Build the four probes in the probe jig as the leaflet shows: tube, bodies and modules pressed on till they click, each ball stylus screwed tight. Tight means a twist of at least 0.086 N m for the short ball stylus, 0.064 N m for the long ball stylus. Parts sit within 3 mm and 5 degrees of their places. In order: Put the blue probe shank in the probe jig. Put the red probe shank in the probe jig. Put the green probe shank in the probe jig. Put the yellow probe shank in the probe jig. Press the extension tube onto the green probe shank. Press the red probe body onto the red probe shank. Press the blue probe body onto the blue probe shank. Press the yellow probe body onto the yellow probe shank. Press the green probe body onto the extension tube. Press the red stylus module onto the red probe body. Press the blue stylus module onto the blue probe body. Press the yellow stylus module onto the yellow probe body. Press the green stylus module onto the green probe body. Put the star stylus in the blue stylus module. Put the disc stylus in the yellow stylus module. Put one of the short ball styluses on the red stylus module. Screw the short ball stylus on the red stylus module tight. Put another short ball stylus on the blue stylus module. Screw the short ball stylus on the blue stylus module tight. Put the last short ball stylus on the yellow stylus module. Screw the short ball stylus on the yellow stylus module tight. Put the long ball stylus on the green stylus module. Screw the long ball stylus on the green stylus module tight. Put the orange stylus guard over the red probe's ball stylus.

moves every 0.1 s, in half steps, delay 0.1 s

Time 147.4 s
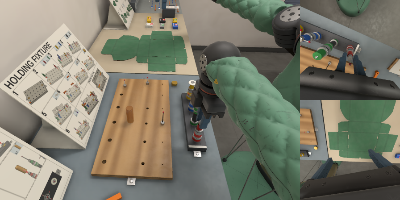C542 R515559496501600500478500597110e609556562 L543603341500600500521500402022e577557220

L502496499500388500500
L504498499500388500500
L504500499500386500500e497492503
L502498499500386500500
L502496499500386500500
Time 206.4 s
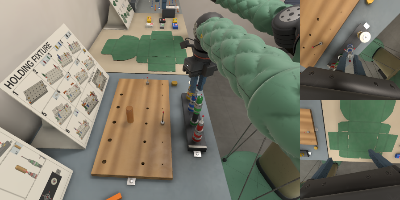C542 R515559496501600500478500597110e609556561 L544598376500600500587500549021e558529252

L502496499500388500500
L502498499500388500500e502474508
L504498499500388500500
L504496499501388502500e503470511
L501496498501388502500
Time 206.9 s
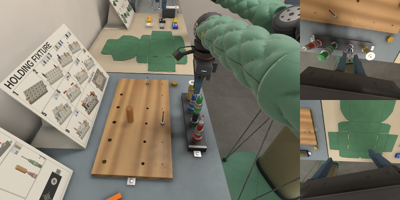C542 R515559496501600500478500597110e609557561 L544598376500600500503500600021e560521253

L501496498502394499500e504474513
L501498498502428499500
L504498499500472500500
hold
hold
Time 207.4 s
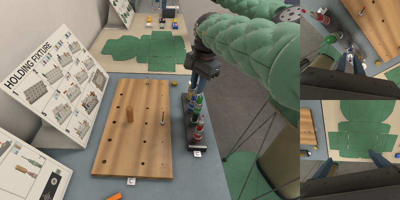C542 R515559496501600500478500597110e609556561 L544598376500600500444500583021e562515254

L502496499501502502487
hold
L503496497500500500500
L503498497
hold
L502502499
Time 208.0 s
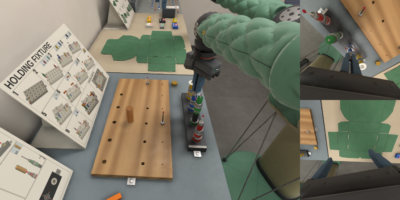C542 R515559496501600500478500597110e609556561 L544597376500600500444500583006e562514254

L502506499500504500500
L502506499500536500500
L503506497500572500500e487534500
L503506497500592500500
L502506499500596500500e485538500
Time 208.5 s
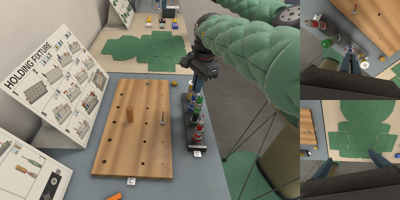C542 R515559496500600500478500597110e608556561 L544598376500600500467500594006e561517254

L502506499500596500500
L504506499500596500500
L504508499500598500500e488536502
L504508499500600500500e489534503
L504510499500600500500e489536503
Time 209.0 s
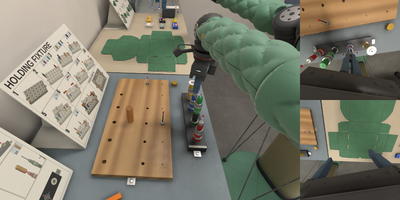C542 R515559496501600500478500597110e609556561 L544598376500600500551500586006e559525252

L502514499500596500500e487540506
L502516499500598500500e487540506
L504518499500598500500e487544506
L504522499500598500500e489542503
L504524499500598500500e489540505
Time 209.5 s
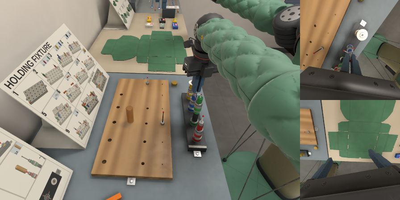C542 R515559496500600500478500597110e609556561 L544598376499600500599501515006e558531251

L504526499500598500500e489540505
L504530499499600498500e489544503
L504532499499600498500e489542505
L504534499500598500500e490542507
L504536499500598500500e490542503
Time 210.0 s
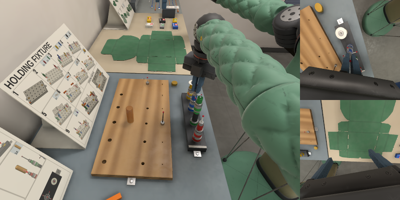C542 R515559496500600500478500597110e608557561 L544598376500600500574500433006e557536251

L503536497500600500500e491542505
L503536497499598498500e491540505
L503536497499600498500
L503536497500598500500
L503536497500598500500
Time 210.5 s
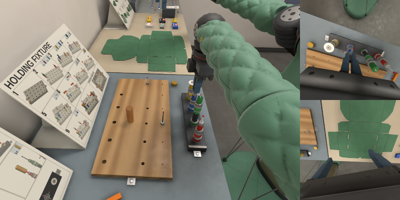C542 R515559496500600500478500597110e608557561 L544598376500600500496500400007e556541251

L503536497499598498500e493536504
L504536499499598498500e493534504
L504536499500598500500e494534506
L504534499500594500500e494532506
L502526499500566500500e495524504
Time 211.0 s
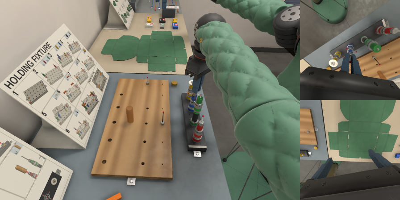C542 R515559496500600500478500597110e608557561 L544598376500600500421500439007e556545251

L502514499e495518506
L502508499
L502504499
L504510501501502502500
L504516501
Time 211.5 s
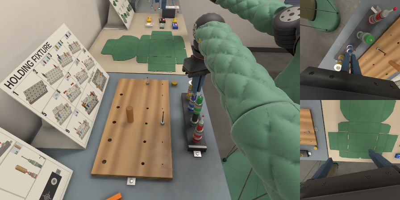C542 R515559496501600500478500597110e608557561 L544598376501600500407500463006e555546251

L504518499
hold
L502510499
L502500499
L504498499
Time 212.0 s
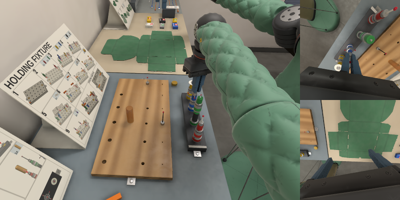C542 R515558496500600500478500597110e608557561 L544598376500600500407500464006e555546251

L504498499
hold
hold
L504498499
L504498499500500500515
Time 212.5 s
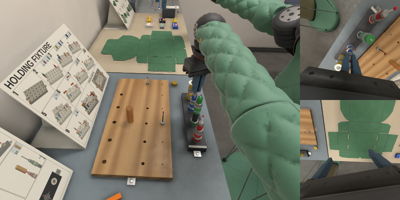C542 R515558496500600500478500597110e609557561 L544598376500600500407500464006e555546251

hold
L502498499
hold
hold
L503508497
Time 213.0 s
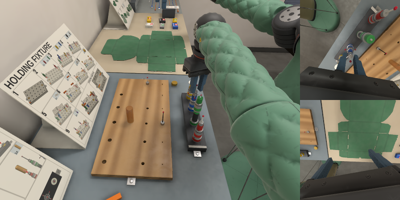C542 R515559496501600500478500597110e609556561 L544598376500600500407500464021e555546251

L503516497
L502512499
hold
L502498499
hold
L503498497500500500479
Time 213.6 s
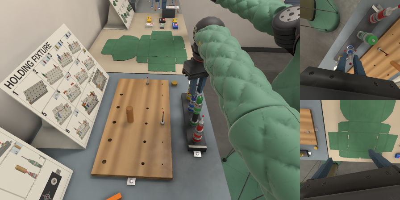C542 R515559496501600500478500597110e609556561 L544601376500600500407500464021e555547251

hold
hold
L502498499
L502498499501498502500
L502500499501484502500
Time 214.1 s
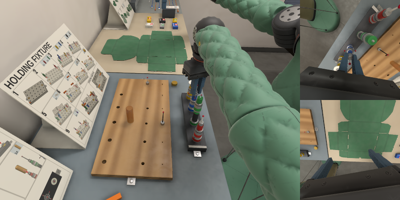C542 R515559496501600500478500597110e609556561 L544601376500600500407500464014e555547251

L502500499500472500500
L502500499502476499500e498498507
hold
hold
L504500499500500500513
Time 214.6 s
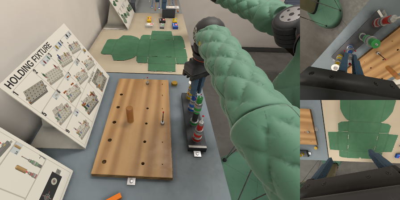C542 R515559496501600500478500597110e608557561 L544601376500600500413500451013e556546251

hold
hold
hold
hold
L501486498
L501472498
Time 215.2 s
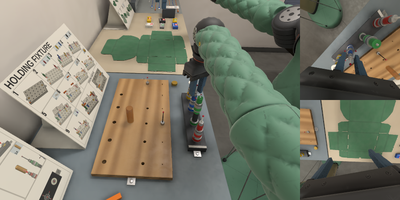C542 R515559496501600500478500597110e608557561 L544601376500600500413500451026e555546251

L502452499
L502440501500498500500
L493448511500480500500
L483466520500458500500
L471482530500430500500e486476536
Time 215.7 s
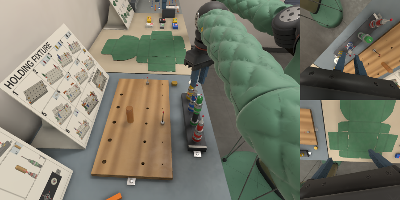C542 R515558496500600500478500597110e609556562 L544590377500600500416500446026e556540252

L468494533500410500500e485474540
L468500533500402500500e485478540
L468504533501396502500e484482545
L468506533501396502500e485488540
L468508533500394500500e485486546
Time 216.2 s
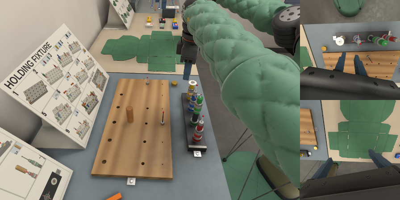C542 R515559496501600500478500597110e609556561 L535589386500600500479500402026e553533261

L468508533500396500500e485486546
L468510533501396502500e485490546
L470512532501396502500e487488546
L469512530500396500500e487488548
L468512531500396500500e487490548
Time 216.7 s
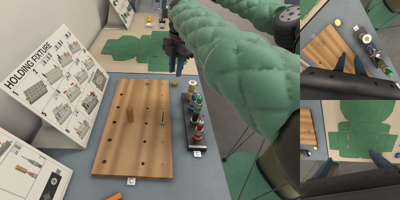C542 R515559496501600500478500597110e609556561 L526592395500600500568500427026e550528271

L468514533501394502500e487492552
L468516533501396502500e487494552
L469516535501396502500e487494554
L468516533500396500500e488496556
L468518533500396500500e490496555
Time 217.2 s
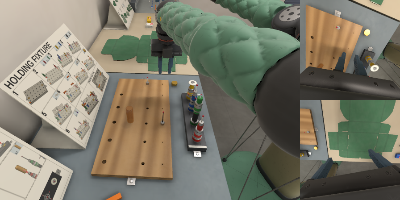C542 R515559496501600500478500597110e609556561 L517597404500600500599500514026e548524282

L467520535501396502500e490496557
L467522535501396502500e489502560
L467524535502400501500e489506560
L466528533502406501500e490508562
L468530531500420500500e489514560
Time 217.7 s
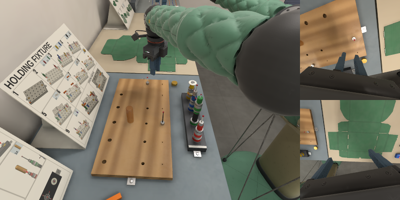C542 R515559496501600500478500597110e608557561 L507603414500600500547500588026e546521295

L475528527500444500500e489520553
L484526517501468502500
L494518508
hold
L502500499500500500500
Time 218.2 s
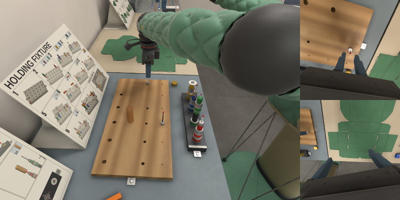C542 R515559496501600500478500597110e608557561 L501611420500600500504500600026e545523305

hold
hold
hold
hold
L503504497
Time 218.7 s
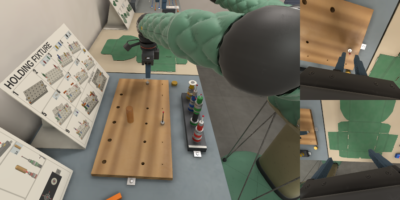C542 R515559496501600500478500597110e608557561 L501612420500600500504500600026e545523305

L503512497
L499526498
L498538499
L499540498
L501532498e492530515
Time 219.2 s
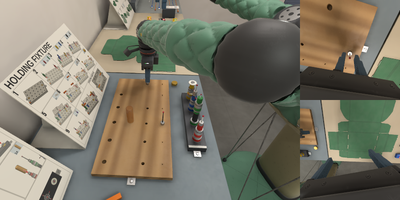C542 R515559496501600500478500597110e608557561 L500619420500600500504500600026e544527305

L503522497e494522514
L504512499e496516514
L502504499
hold
L501498498
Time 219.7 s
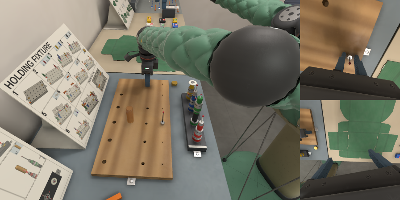C542 R515559496500600500478500597110e608556561 L500623420500600500504500600026e543530306

hold
L503496497500500500474
hold
hold
hold
L502496499
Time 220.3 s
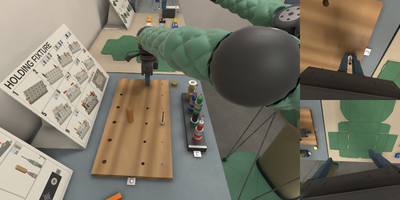C542 R515559496501600500478500597110e608556561 L500623420500600500504500600014e543530306

L502486499
L507472496501498502500
L525454486501486502500
L546442473502470499500
L566436461502452499500e519444467
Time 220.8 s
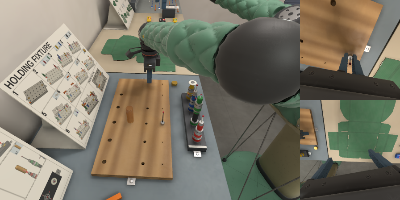C542 R515559496501600500478500597110e608556561 L503617418499600500497500600014e544526304

L580436453499438498500e526430463
L585440451499430498500e530430462
L587446450499426498500e534432460
L589452448499424498500e537432464
L592454447500422500500e541430464
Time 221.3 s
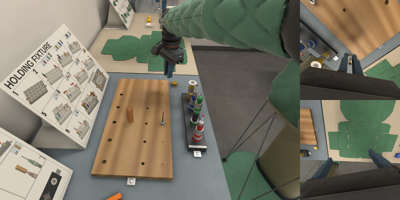C542 R515559496500600500478500597110e609556561 L524602406499600500441500581014e552506291

L587464450500430500500e541438469
L576474456499442498500e536448474
L562488464499458498500
L546500473499472498500
L524506484
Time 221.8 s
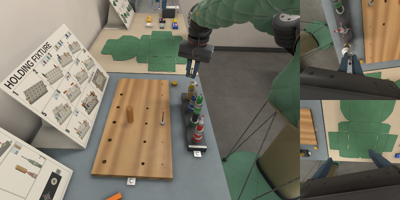C542 R515558496500600500478500597110e608557561 L543596395499600500409499541014e564489282

L508504493
L504502499
hold
hold
hold
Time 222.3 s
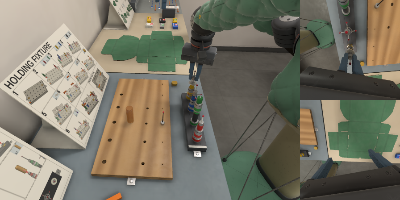C542 R515559496501600500478500597110e608557561 L545598394500600500407500538014e565488281

L502502499
L502506499
L502508499
L504508499
L504508499
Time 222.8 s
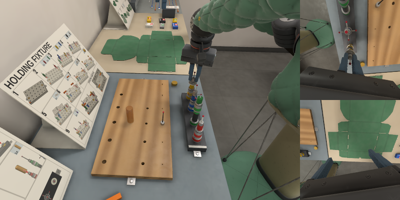C542 R515559496501600500478500597110e608557561 L545599394500600500407500538014e564489281

L504508499501506502500
L504506499500546500500e480534496
L504506499500590500500
L503506497500612500500e468568478
L503506497500618500500e469566482
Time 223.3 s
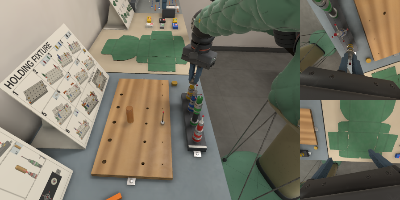C542 R515559496500600500478500597110e608557561 L545600394499600500431500572014e562494279

L503506497499618498500
L505506496499616498500e473562487
L505506496500616500500
L504506499500616500500e477558492
L503506497500616500500
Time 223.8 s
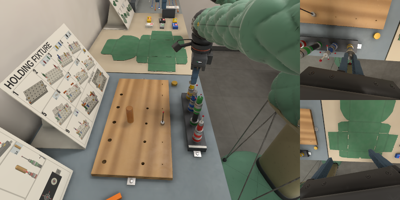C542 R515559496500600500478500597110e608556561 L545600394499600500529500596014e557507273

L503506497499618498500e480554496
L501506498500616500500
L501506498498618501500e483550499
L503506497500618500500
L503506497500616500500e486546502
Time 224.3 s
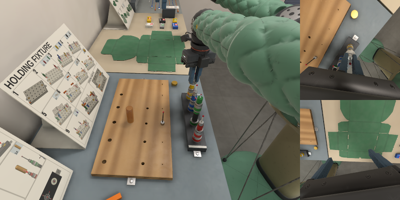C542 R515559496501600500478500597110e608556561 L545600393499600500598501521014e553518270

L501504498500618500500
L502504499498618501500e486542502
L502504499498616501500
L502504499498616501500e487538506
L502504499500618500500
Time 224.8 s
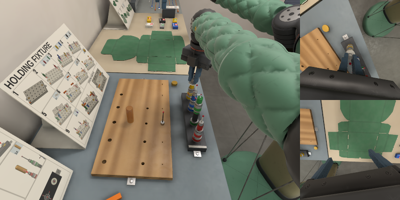C542 R515559496501600500478500597110e608557561 L545600393500600500566500425013e551528268

L502504499500618500500e490536503
L504504499500616500500
L504504501500616500500e491534505
L504504501500616500500
L504504501500618500500e491536505
